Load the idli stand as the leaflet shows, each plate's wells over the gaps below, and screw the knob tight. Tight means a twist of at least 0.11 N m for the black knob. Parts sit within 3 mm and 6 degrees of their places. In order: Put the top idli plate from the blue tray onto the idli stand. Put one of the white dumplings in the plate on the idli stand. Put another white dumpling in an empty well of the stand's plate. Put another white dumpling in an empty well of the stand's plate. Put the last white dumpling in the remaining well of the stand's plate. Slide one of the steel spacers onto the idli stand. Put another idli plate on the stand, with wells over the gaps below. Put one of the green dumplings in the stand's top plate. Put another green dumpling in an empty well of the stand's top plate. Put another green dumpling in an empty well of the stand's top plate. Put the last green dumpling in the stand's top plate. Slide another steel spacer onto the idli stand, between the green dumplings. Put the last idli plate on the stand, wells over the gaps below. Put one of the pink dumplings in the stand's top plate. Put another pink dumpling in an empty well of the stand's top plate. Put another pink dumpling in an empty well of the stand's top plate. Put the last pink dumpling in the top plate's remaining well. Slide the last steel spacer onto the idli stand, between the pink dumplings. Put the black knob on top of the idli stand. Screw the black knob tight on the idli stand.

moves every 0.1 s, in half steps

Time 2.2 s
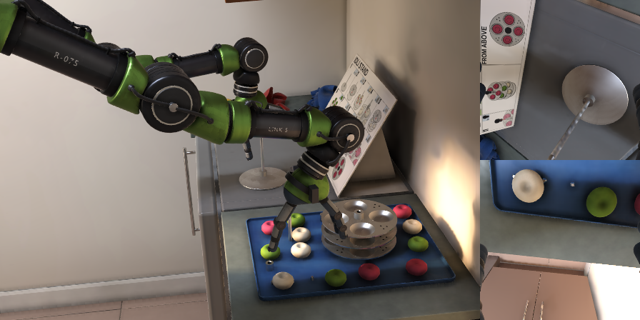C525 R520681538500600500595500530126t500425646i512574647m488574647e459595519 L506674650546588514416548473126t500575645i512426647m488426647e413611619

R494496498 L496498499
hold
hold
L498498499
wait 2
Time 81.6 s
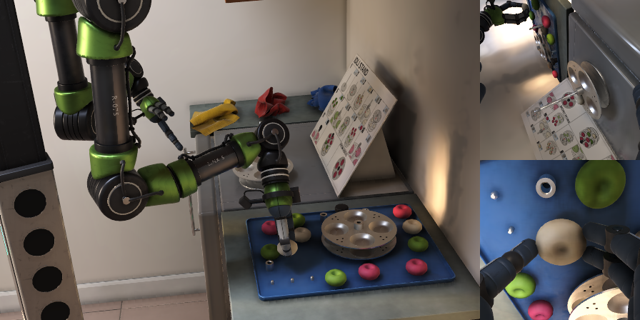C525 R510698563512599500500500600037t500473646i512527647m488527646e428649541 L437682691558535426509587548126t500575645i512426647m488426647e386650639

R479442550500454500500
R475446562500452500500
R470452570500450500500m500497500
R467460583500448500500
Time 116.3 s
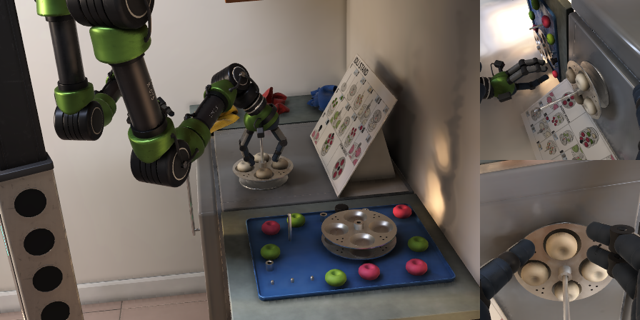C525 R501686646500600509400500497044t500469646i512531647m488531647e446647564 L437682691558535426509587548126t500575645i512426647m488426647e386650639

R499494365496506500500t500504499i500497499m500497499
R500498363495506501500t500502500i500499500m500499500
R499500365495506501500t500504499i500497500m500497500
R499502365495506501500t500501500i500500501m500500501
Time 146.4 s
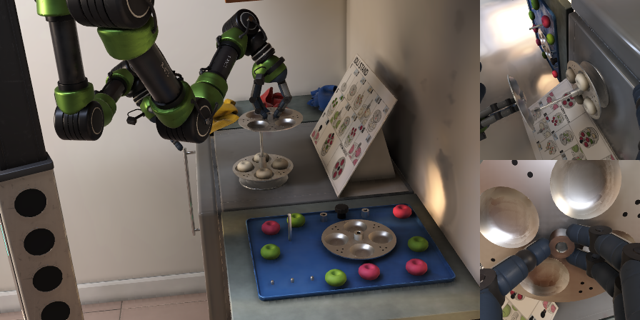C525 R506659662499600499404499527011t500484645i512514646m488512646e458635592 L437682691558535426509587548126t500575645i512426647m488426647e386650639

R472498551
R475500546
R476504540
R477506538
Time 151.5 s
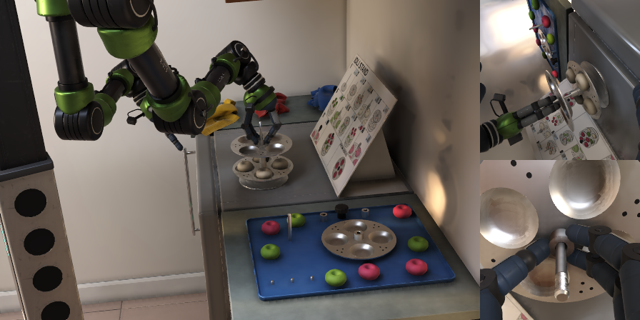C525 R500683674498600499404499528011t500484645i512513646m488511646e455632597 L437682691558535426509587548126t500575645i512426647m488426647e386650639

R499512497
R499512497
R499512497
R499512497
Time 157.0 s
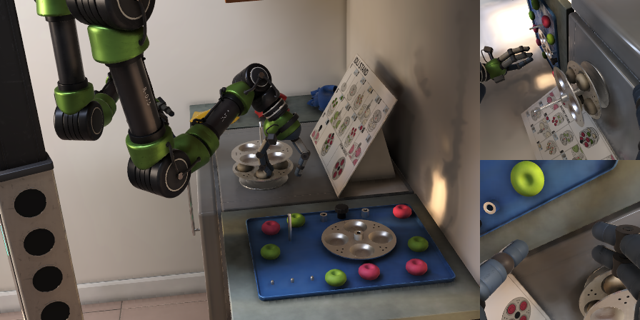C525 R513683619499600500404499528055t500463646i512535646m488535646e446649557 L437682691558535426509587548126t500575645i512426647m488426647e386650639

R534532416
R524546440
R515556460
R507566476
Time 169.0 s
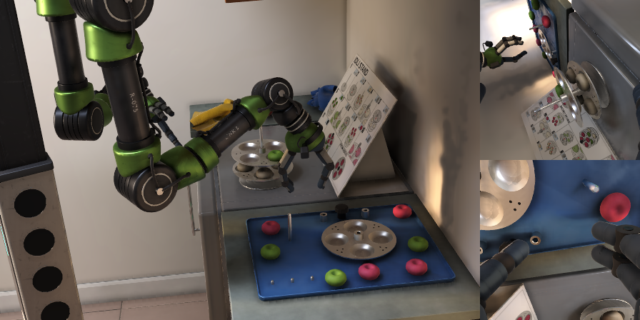C525 R525681595499600501400499502054t500464646i512535646m488535646e440650548 L437682691558535426509587548126t500575645i512426647m488426647e386650639

R528510359498526499500
R527512360498524499500t500499500
R526514359498524499500
R527516360498524499500
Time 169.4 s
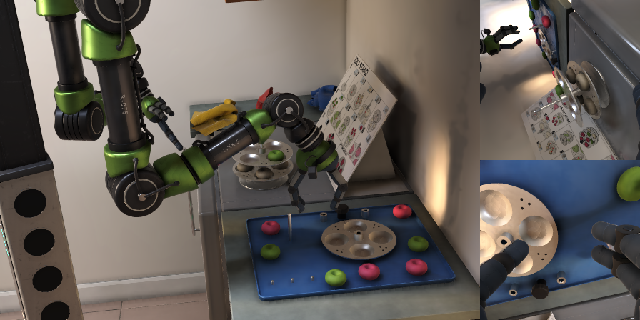C525 R530683573500600501401499515055t500463646i512535646m488535646e435650545 L437682691558535426509587548126t500575645i512426647m488426647e386650639

R525516364498526499500
R524518370498524499500
R521522382498522499500
R520528396498520499500
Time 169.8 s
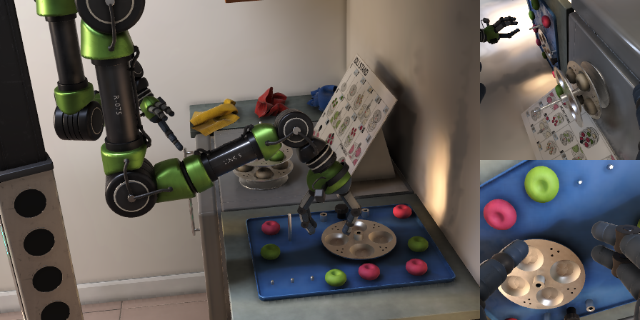C525 R534686553500600501404499527055t500463646i512535646m488535646e433650545 L437682691558535426509587548126t500575645i512426647m488426647e386650639

R516536419498516499500
R512544440498512499500
R505554464
R502560480
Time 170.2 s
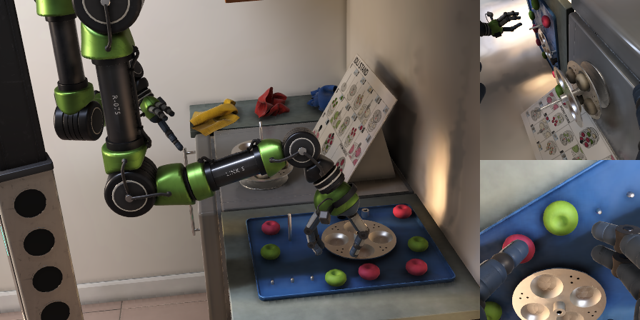C525 R536693544500600500406500533055t500463646i512535646m488535646e434650545 L437682691558535426509587548126t500575645i512426647m488426647e386650639

R500562493
R499558497
R498554499
R497552501
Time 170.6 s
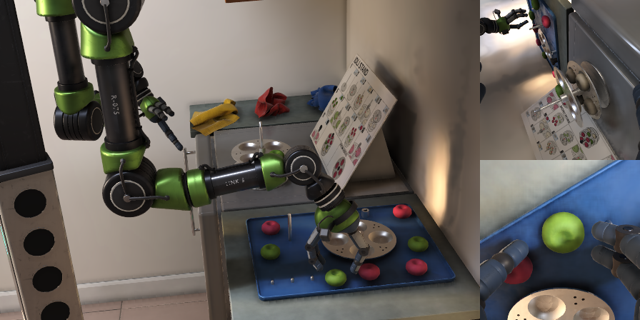C525 R536702544500600500406500534055t500463646i512535646m488535646e433650545 L437682691558535426509587548126t500575645i512426647m488426647e386650639

R497544501
R497536501
hold
hold
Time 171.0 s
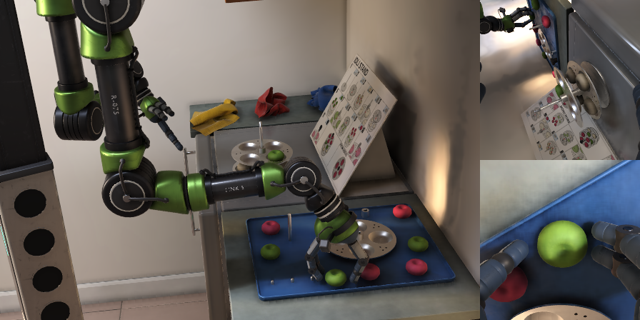C525 R536708544500600500406500534055t500463646i512535646m488535646e433650545 L437682691558535426509587548126t500575645i512426647m488426647e386650639

R498502499
hold
hold
hold
R498500499
hold
R497500501
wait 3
R500498500t500504500i500496500m500496500
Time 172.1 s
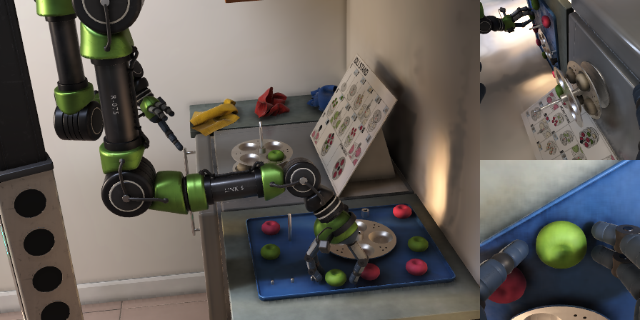C525 R535708544500600500406500534055t500463646i512535646m488535646e433650545 L437682691558535426509587548126t500575645i512426647m488426647e386650639

R500496500t500505500i500495500m500495500
Rt500505500
Rt500505500i500495500m500495500
Rt500505500i500495500m500495500
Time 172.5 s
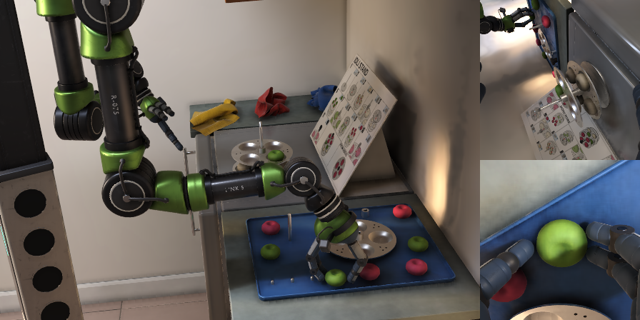C525 R536708544500600500406500534044t500469646i512530646m488530647e433650545 L437682691558535426509587548126t500575645i512426647m488426647e386650639

Rt500505500m500495500
Rt500505500i500495500m500495500
Rt500501500i500495500m500499500
Rt500502500i500499500m500499500
Rt500504498i500498499m500497499
R498498499
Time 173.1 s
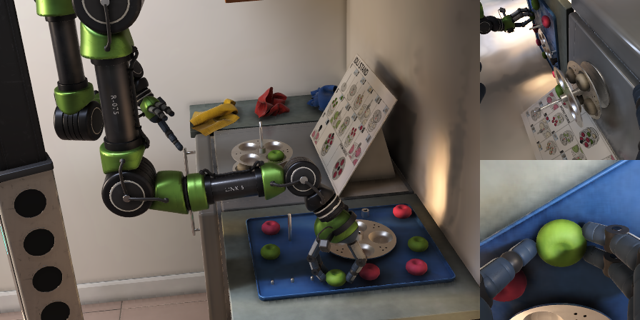C525 R536708544500600500406500534039t500471646i512527647m488527647e433650545 L437682691558535426509587548126t500575645i512426647m488426647e386650639

R498490499t500505499i500497499m500496499
R498480499
R498462499
R497448501
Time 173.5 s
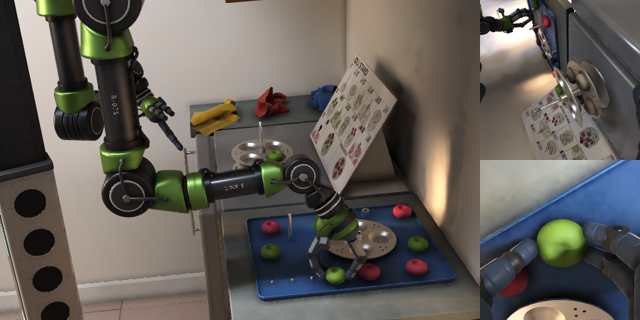C525 R536706544500600500406500534038t500472645i512527646m488527647e433650545 L437682691558535426509587548126t500575645i512426647m488426647e386650639

R497440505
R492438514500498500500
R484440530500496500500
R475446550500492500500
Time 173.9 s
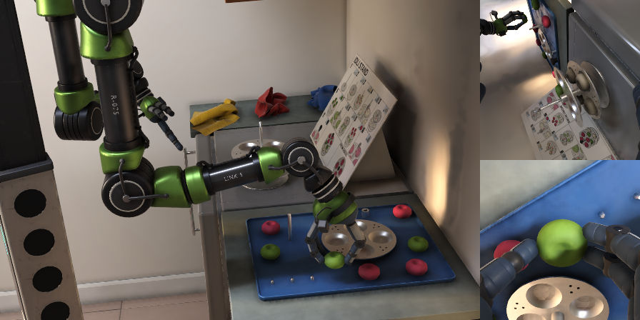C525 R535696546500600500406500533038t500472646i512527646m488527647e432650545 L437682691558535426509587548126t500575645i512426647m488426647e386650639

R465454570502490501500
R456462586502488501500
R448466599502488501500
R444470609500486500500
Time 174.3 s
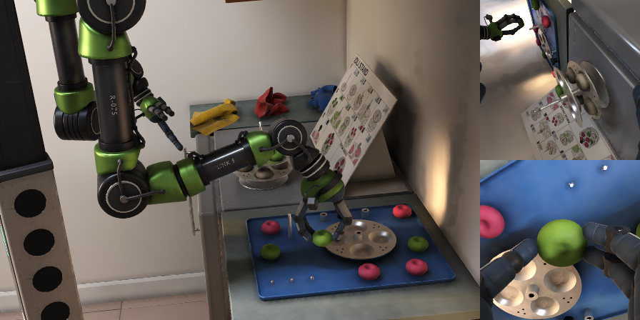C525 R529690558500600500404500527038t500472646i512527646m488527647e429649544 L437682691558535426509587548126t500575645i512426647m488426647e386650639

R441472614500484500500
R440474616502484501500
R438474616502484501500
R437476618502484501500
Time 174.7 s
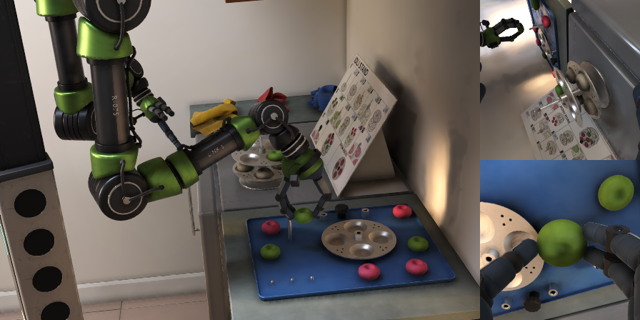C525 R520686576500600500402500519038t500472646i512527646m488527647e428649541 L437682691558535426509587548126t500575645i512426647m488426647e386650639

R439478618502484501500
R441480619502484501500
R442480617502484501500
R442478617502484501500
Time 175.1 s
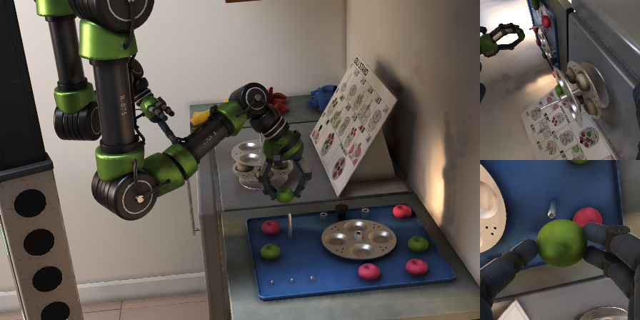C525 R511682595500600500401500511038t500472646i512527646m488527647e432649541 L437682691558535426509587548126t500575645i512426647m488426647e386650639

R439476618502484501500
R438476619502484501500
R437476618502484501500
R437478618501482503500
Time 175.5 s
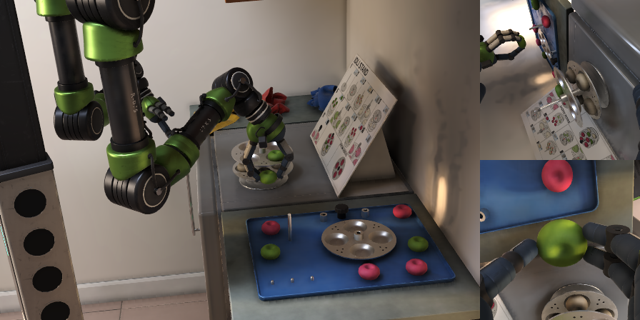C525 R502679614501600500400501502038t500472646i512527646m488527647e437650546 L437682691558535426509587548126t500575645i512426647m488426647e386650639

R437480618501482503500
R434482619502480501500
R432484618502480501500
R430486614502480501500
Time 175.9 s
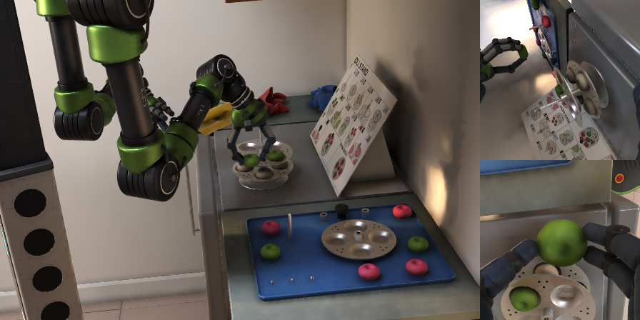C525 R492676632500600500400500492038t500472646i512527646m488527647e442649556 L437682691558535426509587548126t500575645i512426647m488426647e386650639

R426488612502478501500
R426492609502478501500
R429494611502478501500
R438494612502478501500
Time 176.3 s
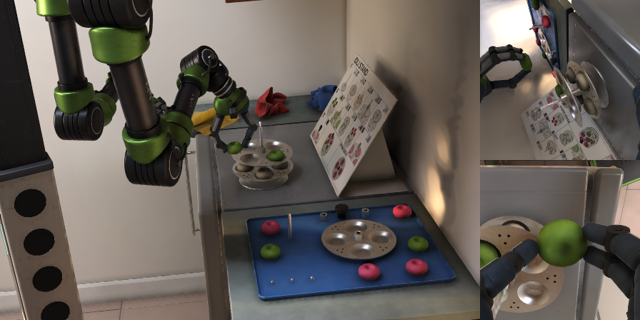C525 R481675650500600500402500480038t500472646i512527646m488527647e443647567 L437682691558535426509587548126t500575645i512426647m488426647e386650639

R453496607502478501500
R471498599502478501500
R496504589502478501500
R518506583502478501500
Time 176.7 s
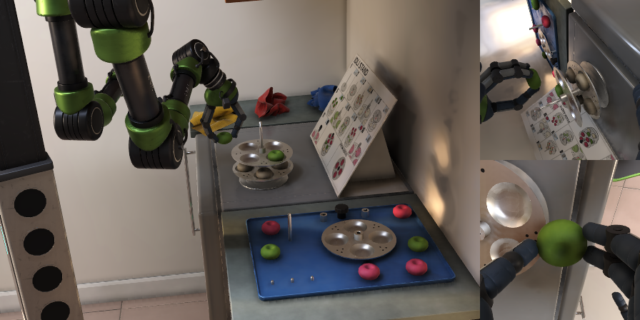C525 R475675667500600500405500469038t500472646i512527646m488527647e443643580 L437682691558535426509587548126t500575645i512426647m488426647e386650639

R537506578502478501500
R548506575502480501500
R553508564503482499500
R552512550501484498500
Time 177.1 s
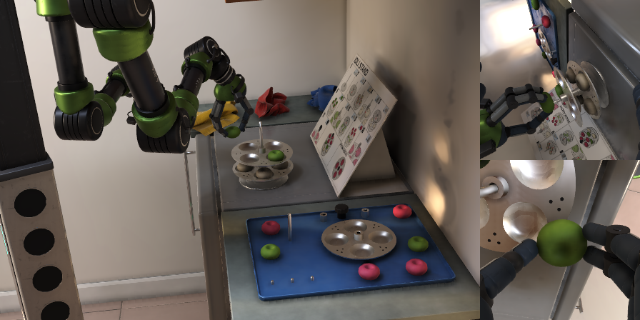C525 R482677679499600499409499458038t500472646i512527646m488527647e447638589 L437682691558535426509587548126t500575645i512426647m488426647e386650639

R548520529
R544526512
R535532500
R525534494503498499500
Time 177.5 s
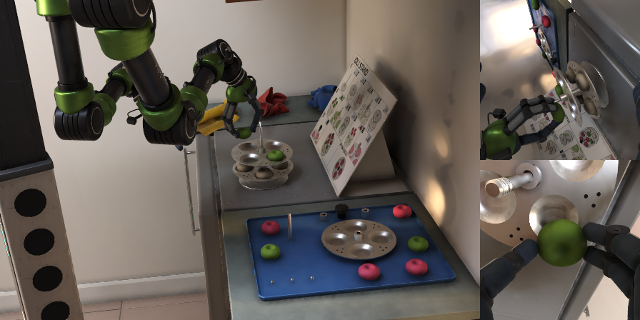C525 R489680683500600499411499454038t500472646i512527646m488527647e450636593 L437682691558535426509587548126t500575645i512426647m488426647e386650639

R516532493
R508528495
R501520498
hold
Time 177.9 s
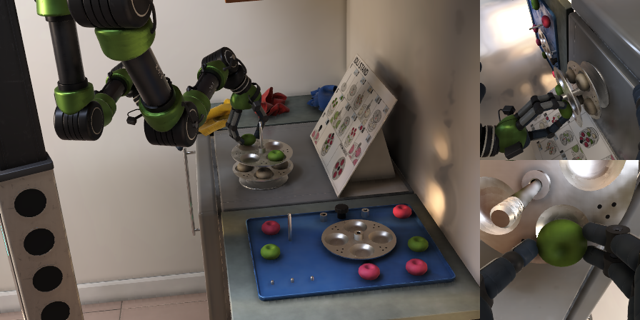C525 R491685683500600500411500454038t500472646i512527646m488527647e451636592 L437682691558535426509587548126t500575645i512426647m488426647e386650639

hold
hold
hold
R500500496
R500504493
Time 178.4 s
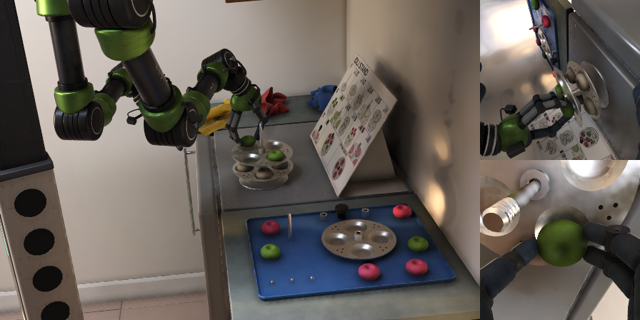C525 R491686683500600500411500454038t500472646i512527646m488527647e451637592 L437682691558535426509587548126t500575645i512426647m488426647e386650639

R500508493
R500510493
R499508495
R499506495
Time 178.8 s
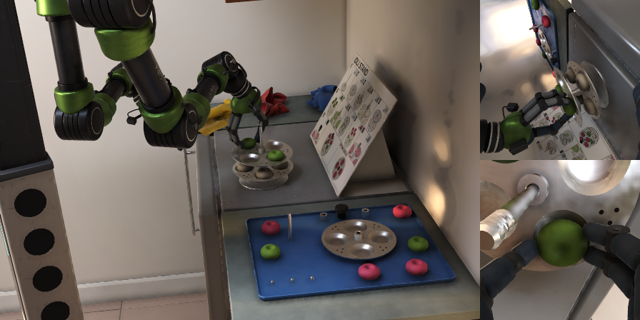C525 R491688682500600500411500454038t500472646i512527646m488527647e450637591 L437682691558535426509587548126t500575645i512426647m488426647e386650639

hold
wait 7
R499500497
Rt500503500m500497500
Rt500501500i500499500m500499500
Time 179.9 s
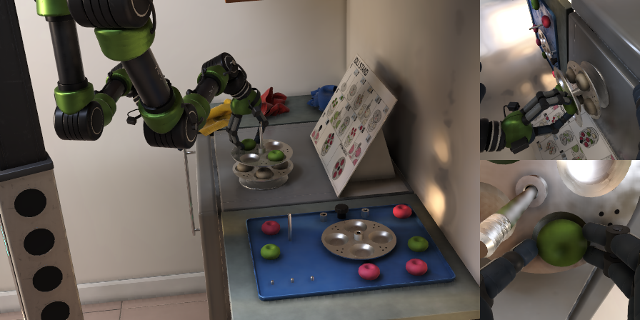C525 R491688682500600500411500454038t500472646i512527646m488527647e450637591 L437682691558535426509587548126t500575645i512426647m488426647e386650639

R499500497t500499500i500501500m500501500
Rt500498500i500502500m500502500
Rt500497500i500504500m500504500
Rt500496500i500505500m500505500
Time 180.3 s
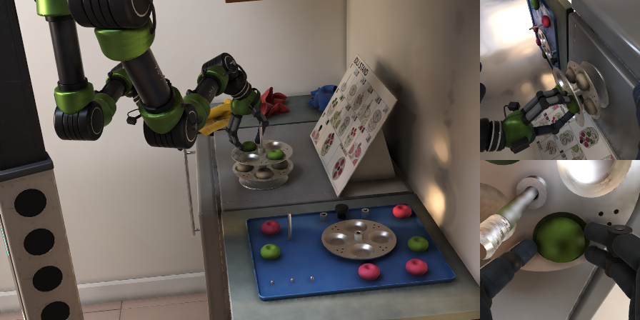C525 R491688682500600500411500454043t500470646i512530646m488530647e450637591 L437682691558535426509587548126t500575645i512426647m488426647e386650639

Rt500494500i500505500m500505500
hold
hold
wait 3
R497490498
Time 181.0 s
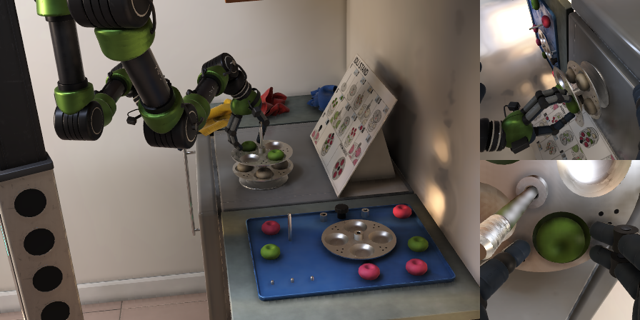C525 R491688682500600500411500454052t500465646i512534646m488534647e450637591 L437682691558535426509587548126t500575645i512426647m488426647e386650639

R494480499
R490466501
R486456501
R480452495500502500500
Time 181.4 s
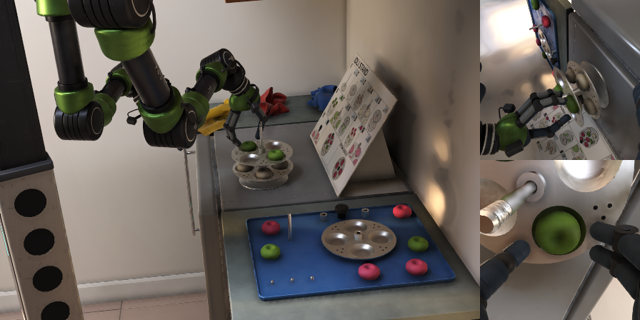C525 R490685682500600500411500454052t500465646i512534646m488534647e450637591 L437682691558535426509587548126t500575645i512426647m488426647e386650639

R470456487499506502500
R459464471500512500500
R446472458500520500500i500501500m500501500
R435480445500526500500
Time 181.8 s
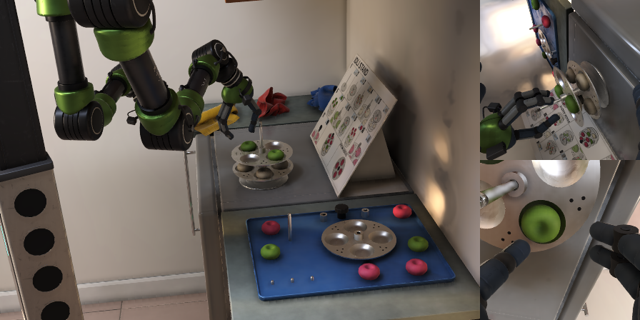C525 R484679679500600501409500458052t500465646i512534646m488534647e448638589 L437682691558535426509587548126t500575645i512426647m488426647e386650639

R429486439500530500500
R436490432497532501500
R449494425497534501500
R471496415497538501500
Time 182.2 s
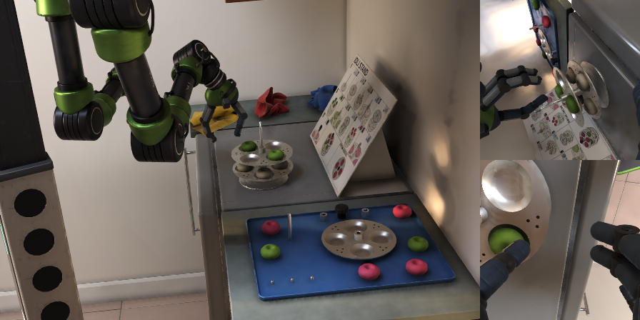C525 R474677670500600500403500474053t500465646i512534646m488534647e443642582 L437682691558535426509587548126t500575645i512426647m488426647e386650639

R492498404500542500500
R510498394500544500500
R521502387500546500500
R529504385499548502500
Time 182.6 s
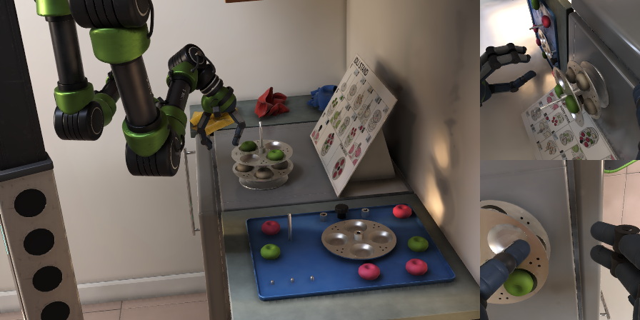C525 R474677654500600501400500497053t500465646i512534646m488534647e442646572 L437682691558535426509587548126t500575645i512426647m488426647e386650639

R532506384497550501500
R535506386497550501500
R537508387498550499500t500499500i500501500m500501500
R538510385498550499500
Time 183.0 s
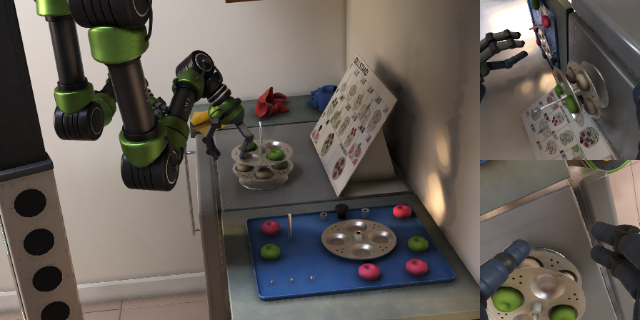C525 R479678637499600500403499523053t500465646i512534646m488534647e441648561 L437682691558535426509587548126t500575645i512426647m488426647e386650639

R539514384498550499500
R539516379498550499500
R541520376500550500500
R540522375500548500500
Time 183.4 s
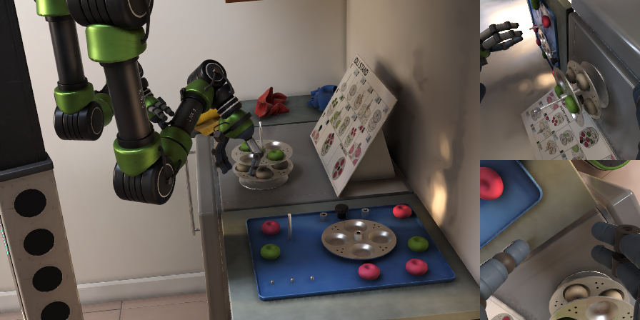C525 R486680619500600501413499549054t500464646i512535646m488535647e439650550 L437682691558535426509587548126t500575645i512426647m488426647e386650639

R540524375500548500500
R538524374498548499500
R538524374498548499500
R538526374498548499500
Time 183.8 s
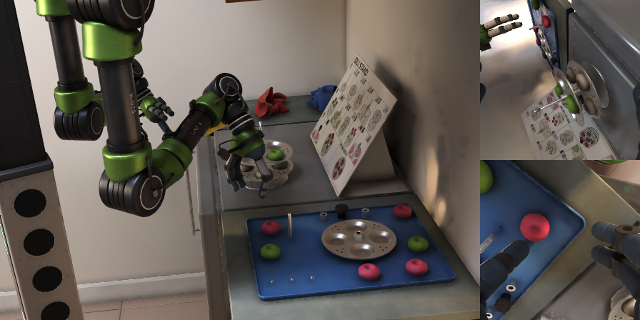C525 R492684599499600501428499570054t500464646i512535646m488535647e434650541 L437682691558535426509587548126t500575645i512426647m488426647e386650639

R539526376498548499500t500499500i500501500m500501500
R536528384498546499500
R535530395498540499500
R528534414498532499500
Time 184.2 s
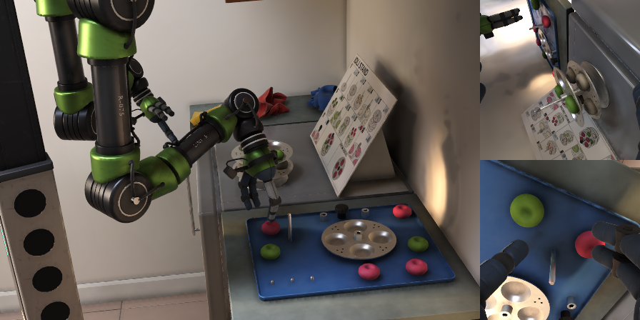C525 R498688581499600501448499585055t500463646i512536646m488536647e428649537 L437682691558535426509587548126t500575645i512426647m488426647e386650639

R521538433498526499500
R514544457
R508548475498510499500
R504552486
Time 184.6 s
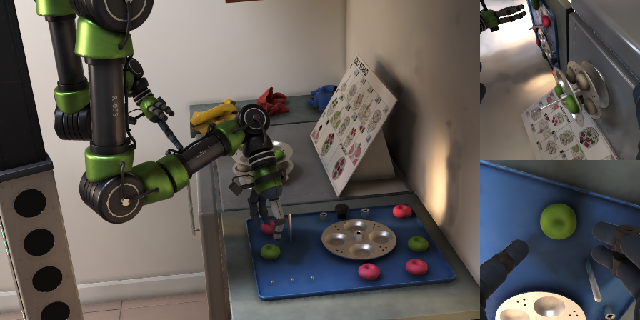C525 R501695573500600501458499591055t500463646i512536646m488536647e425649537 L437682691558535426509587548126t500575645i512426647m488426647e386650639

R500552493
R499552495
R499548497
R501542498
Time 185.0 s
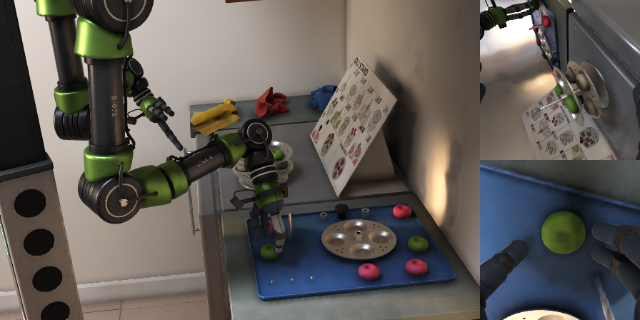C525 R502703572500600500458500591055t500463646i512536646m488536647e425649537 L437682691558535426509587548126t500575645i512426647m488426647e386650639

R501532498
R500520500
R498510499
hold
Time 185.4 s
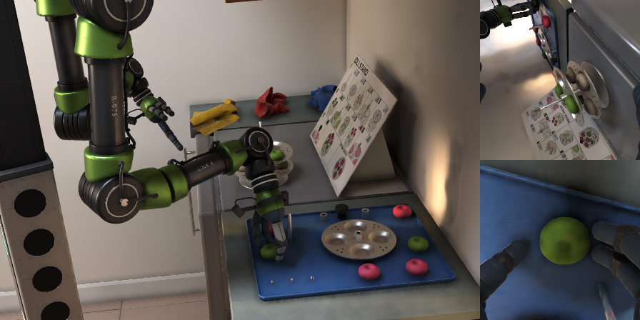C525 R502707572500600500458500591055t500463646i512536646m488536647e425649537 L437682691558535426509587548126t500575645i512426647m488426647e386650639

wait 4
R500500500
hold
hold
hold
R497500501t500504500i500496500m500496500
